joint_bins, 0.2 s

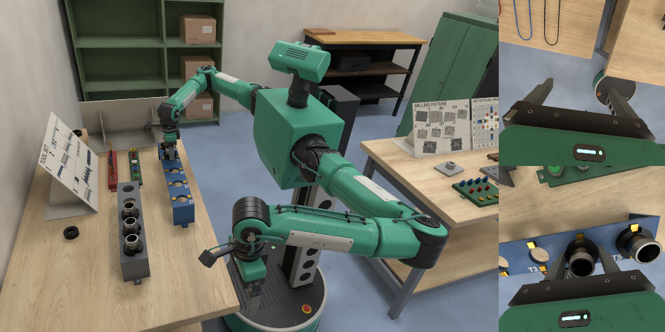R joints 85 71 -94 122 -96 84 -127, 466 -343 122, 0 0 -100, -1 -100 0, 63. L joints 8 100 3 108 103 -98 18, 437 547 306, 0 0 -100, 0 -100 0, 110. Torso joints 630. Base. Camera 640 979 960, -33 -76 -56, -94 34 9

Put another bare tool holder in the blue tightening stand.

125 127 127 127 125 125 128 122 127 128 129 128 128 128 128 255 128 128 128 128
